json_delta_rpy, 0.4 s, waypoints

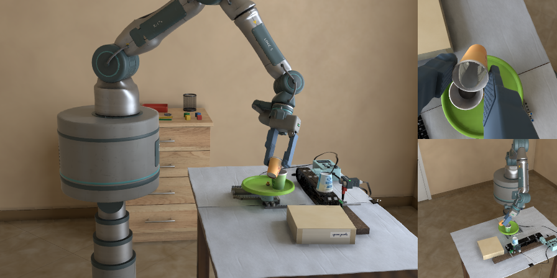R 489 -328 146, -30 -40 -87, -80 60 0, 40. Camera 123 -1725 592, 13 96 -25, 99 -13 1

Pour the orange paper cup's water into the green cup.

{"arm": {"position": {"x": 1.6, "y": 2.0, "z": -1.9}, "rotation": {"roll": -10.3, "pitch": 7.5, "yaw": -0.3}, "grip": 0.43}}
